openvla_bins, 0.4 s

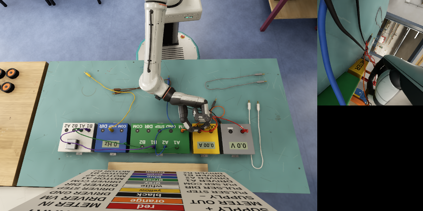R 179 108 681, 32 94 -6, 94 -32 7, 0, tips 24 55 155, 26 78 157, 9 64 91, -14 59 81, -31 59 74. Base. Camera 774, -5 -32 -95

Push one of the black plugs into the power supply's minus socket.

128 129 131 129 128 128 0 129 134 124 129 123 125 128 128 127 128 129 128 128 128 128 128 128 128
